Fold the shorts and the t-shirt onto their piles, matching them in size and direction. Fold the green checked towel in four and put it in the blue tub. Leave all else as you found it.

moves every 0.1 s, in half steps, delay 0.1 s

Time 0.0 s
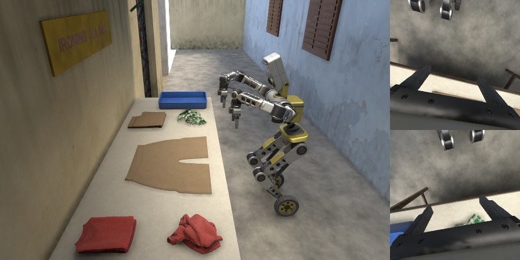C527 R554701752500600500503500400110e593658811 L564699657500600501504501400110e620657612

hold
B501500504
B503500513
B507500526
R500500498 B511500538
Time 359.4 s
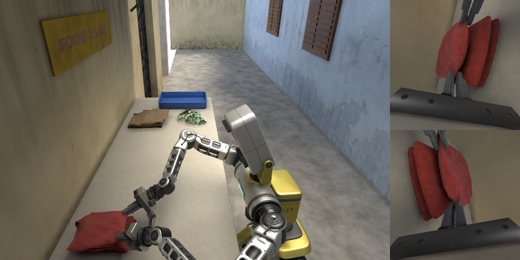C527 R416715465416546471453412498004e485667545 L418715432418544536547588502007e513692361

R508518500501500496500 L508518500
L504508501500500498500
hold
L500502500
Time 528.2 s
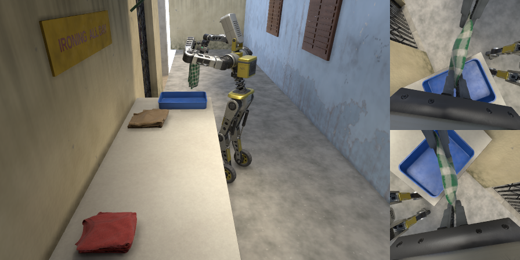C527 R508640899465592486421479558006e584600949 L491640876504593538579520442007e486610786

B502500515
B502500516
B501500516
B501500516
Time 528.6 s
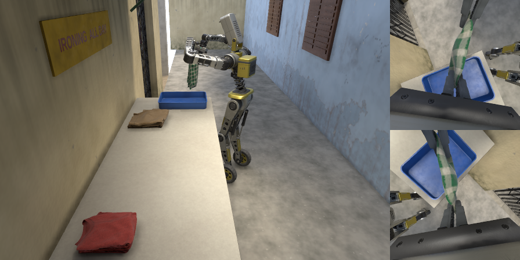C527 R505640895465592484419479554006e579600949 L489640871502593538582520446007e488610781

B502500517
B502500518
B501500517
B501500517
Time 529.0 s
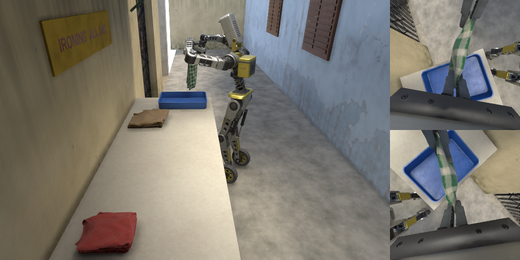C527 R501641890466592482416479550006e572600948 L487640866500593538584520450007e491610775

B502500517
B502500517
B501500516
B501500516
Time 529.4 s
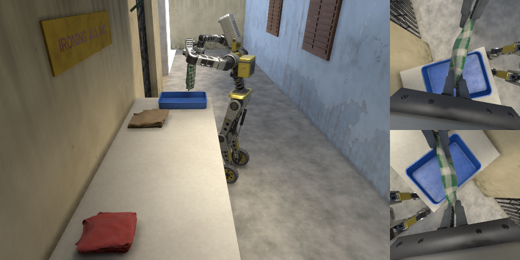C527 R498641885467592481414479546006e566600947 L485640860498593538587520455007e494610770

B501500515
B502500514
B502500513
B501500512
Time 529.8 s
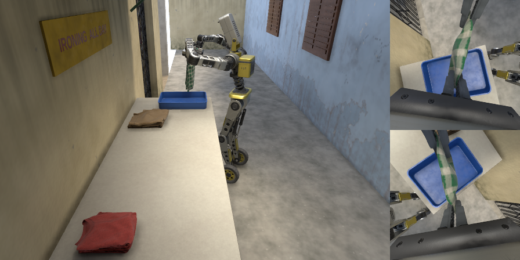C527 R496640881468592479412479542006e561600945 L484640855496593538589520459007e496610766

B501500511
B501500510
B501500508
B500500507
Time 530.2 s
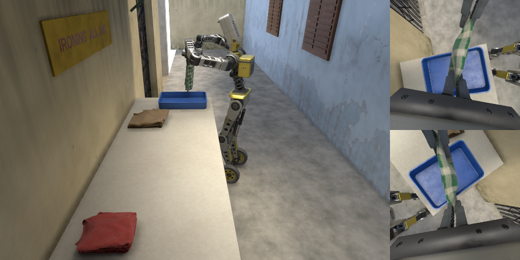C527 R494640878469592478410479539006e557600944 L483640852495593537590520462007e498610763

B500500506
B500500504
B500500502
hold
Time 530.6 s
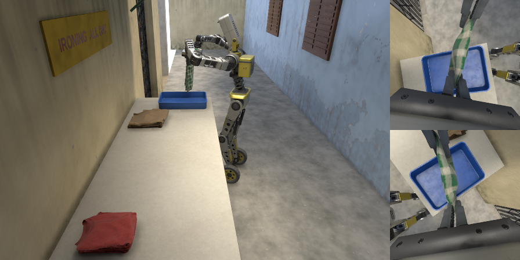C527 R494640876469592478410479537006e556600944 L483640850494593537591520463007e499610762

hold
hold
hold
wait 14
B499500508
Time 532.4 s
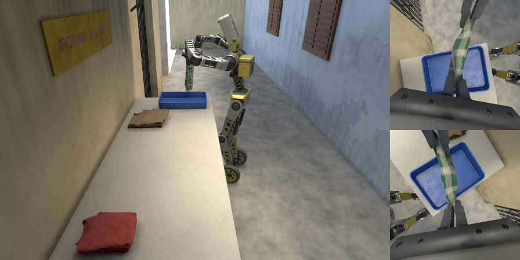C527 R494640876469592478410479537006e556600944 L483640850494593537591520463007e499610762

B498500524
B498500541
R499500496 L499500496 B497500553
R499500496 L499500496 B496500559
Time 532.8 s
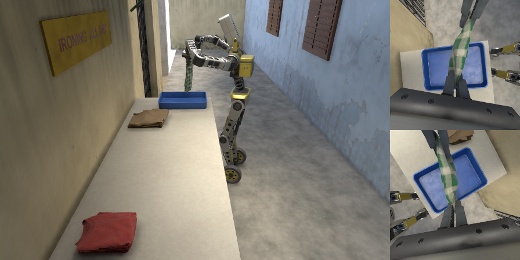C527 R491640864472592474406479527006e545600938 L483640837490593536594520474007e509610751

B496500558
B497500548
B498500533
R499500504500500500490 L499500504 B499500515
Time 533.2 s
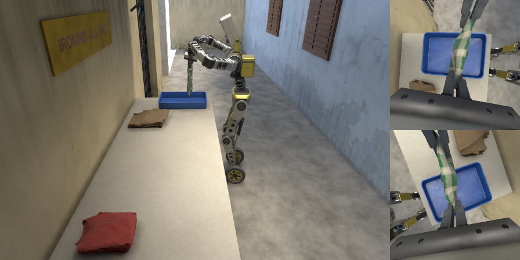C527 R490640847476593471403479513006e533600929 L487640819485592535597520488007e525611738

hold
hold
hold
R500500500
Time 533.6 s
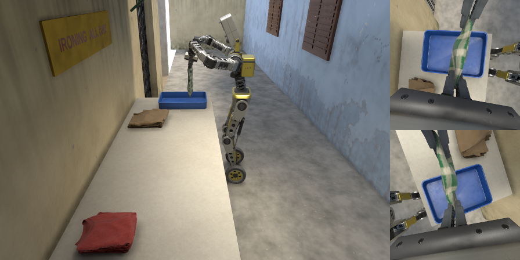C527 R490640847476593471403479512004e532600929 L487640819485593535597520488007e525610738

L500500500
hold
hold
hold
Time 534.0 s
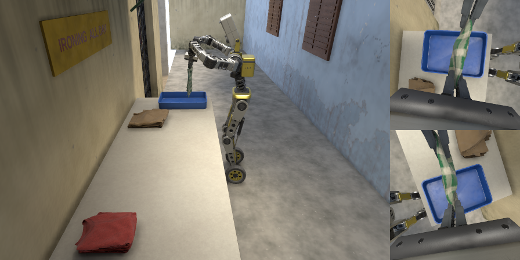C527 R490640847476593471403479512004e532600929 L487640819485593535597520488007e525610738

hold
hold
hold
hold
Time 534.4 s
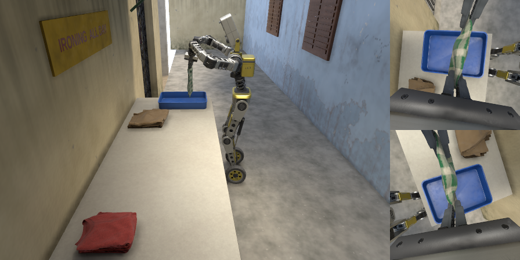C527 R490640847476593471403479512004e532600929 L487640819485593535597520488007e525610738

hold
hold
hold
hold
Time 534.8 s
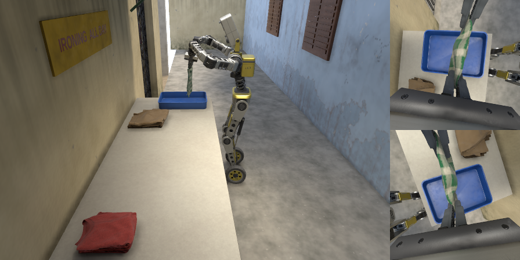C527 R490640847476593471403479512004e532600929 L487640819485593535597520488007e525610738

hold
hold
hold
hold
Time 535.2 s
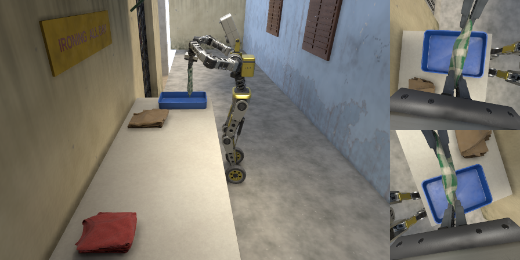C527 R490640847476593471403479512004e532600929 L487640819485593535597520488007e525610738

hold
hold
hold
hold
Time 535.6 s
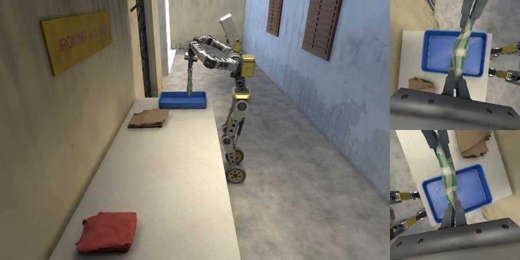C527 R490640847476593471403479512004e532600929 L487640819485593535597520488007e525610738

hold
hold
hold
hold
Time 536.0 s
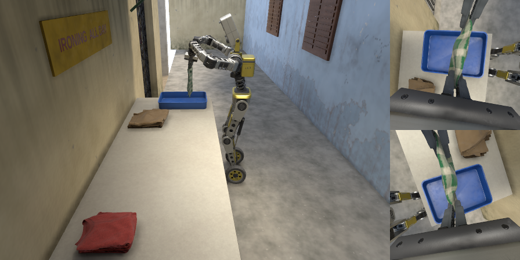C527 R490640847476593471403479512004e532600929 L487640819485593535597520488007e525610738

hold
hold
R498500500
R493500506 L493500506
R484500512500498500500 L486500512500498500500
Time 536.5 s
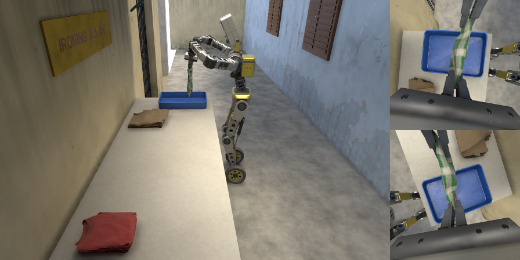C527 R490640847476593471403479512004e532600929 L487640819485593535597520488007e525610738

R474500519500496502500 L479502517500496502500
R466500523500494502500 L472502521500494502500
R461502526499494502500 L467502524500494502500
R456502529499494502500 L463502527499494504500
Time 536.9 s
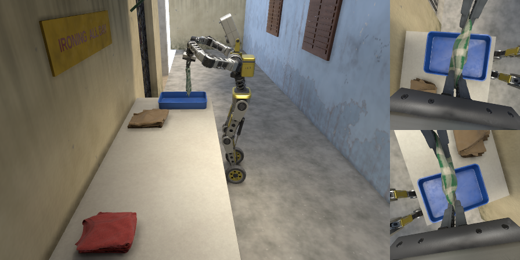C527 R484640852476592470403478509004e532601930 L481640823483592534597521491007e523610742

R453502528501494504500 L459504526499494504500
R452504524501494504500 L458504522500494502500
R452506522500494502500 L457504519501494504500
R449504520500494502500 L455504517501494504500
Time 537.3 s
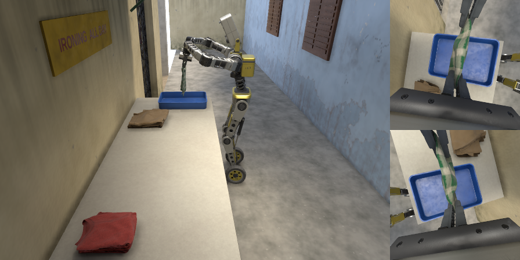C527 R472642858476592468403476504004e530605930 L471641829479592533597524496007e517609750

R448504515501494504500 L454506513501494504500
R449508508499494504500 L453508509501492504500
R448508504499496506500 L450510504499494504500
R447510502499498506500 L447512502499498506500
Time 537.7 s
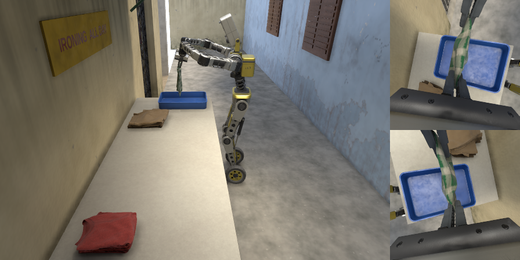C527 R462643860475591467403474500004e528608926 L462643831475591533597526500007e515610755

R447514501501500506500 L449514500500500508500
R447518501501500506500 L448518498499500506500
R449522500499500506500 L451520500501500506500
R451524500500500508500 L451522500501500506500
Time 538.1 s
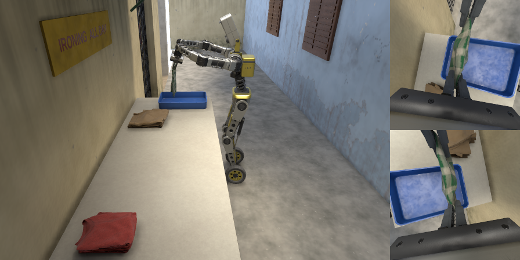C527 R449647860471590467405470500004e524611917 L449647831471590532595531500007e511613761

R454526499500500508500 L452526499499500506500
R457528500499500506500 L454530499500500508500
R461534501499500506500 L459536500
R465540500 L465540500499498506500
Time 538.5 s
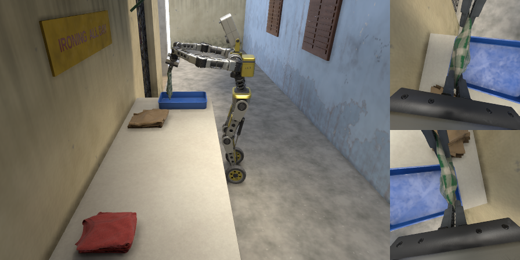C527 R439654860467588467406465500004e521616910 L439654831467589533594535500007e509617765

R473546500501500504500 L473546500
R481548498501500504500 L481548498
R496550501 L496548499e501514496
R513548501 L513548501
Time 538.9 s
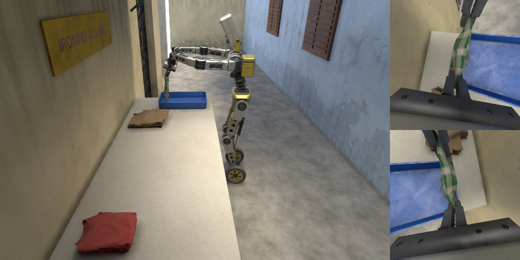C527 R435663860465588468407463500004e520620907 L435663831465588532593537500007e508621767

R527542502500500498500 L527542500502500500500
R535538500499500496500 L537540499501500496500
R543536500499500494500 L543536498499500494500
R546534501501500494500e509502537 L545534499499500494500
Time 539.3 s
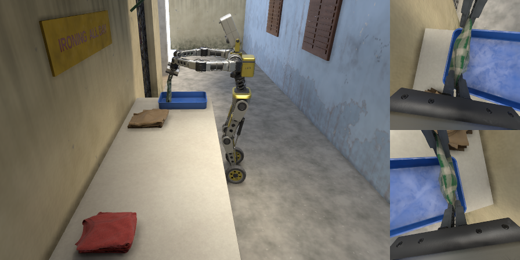C527 R442673860467589467406465500004e522625916 L442674831467589532594534500007e510624761

R548532501501500494500 L546532501501500494500
R547530499500500492500 L545532499501500494500
R546532501500498492500 L545532499501500494500
R543534500501498494500 L543534500501500494500
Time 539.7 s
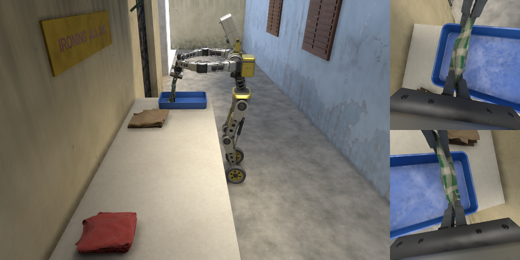C527 R452681860472590468405470500004e524626923 L452681831471590533595530500007e512626756

R541536500499500494500 L541536498501500494500
R541536500499500494500 L541536498501500494500
R541538500 L541538500499500494500
R539540501501500496500 L539538501499500496500
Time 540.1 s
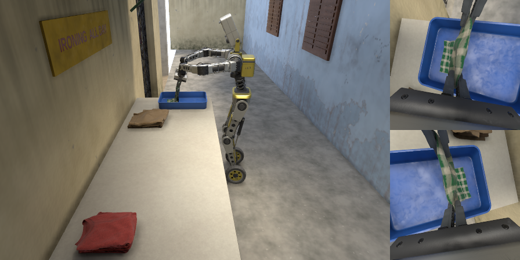C527 R462689860475591467404474500004e526629929 L462689831475591532597526500007e513630753

R537540501501500494500 L539540499501500496500
R537538499501500494500 L537540499501500494500
R539540501501500494500 L537540499499500494500
R537540501499498496500 L539540499499500494500
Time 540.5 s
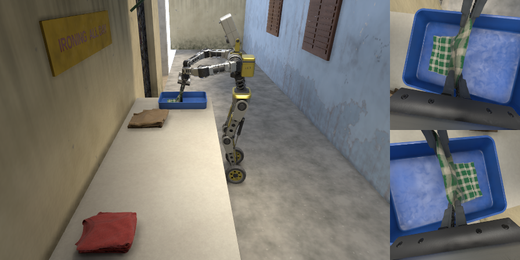C527 R469697860479592468403477500004e527631931 L469697831478592533597523500007e514632751

R537540499499498496500 L537540499501500496500
R537540501501500494500 L537542499501500496500
R537540501501500494500 L537540499501500494500
R537540499501500494500 L537540499501498494500
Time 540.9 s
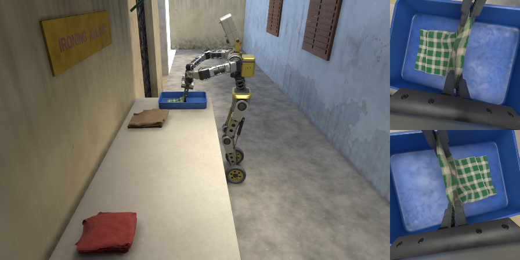C527 R477705860482593468402481500004e529635933 L477706831482593533598519500006e515636750

R537542499501500494500e505514505 L537542499499498494500
R535540502499500494500e506510507 L535542500499500494500
R533538502499500494500 L533538500501500494500
R529534501 L529534501501500496500
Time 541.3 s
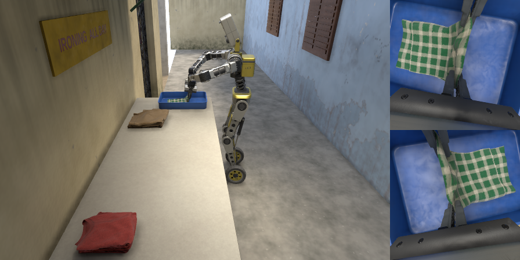C527 R486716861487594467401486500004e531639935 L486716831486594532599514501006e517642749

R522526499501498496500 L522526499499500496500
R516518498 L516518498
R508510500 L508510500
hold
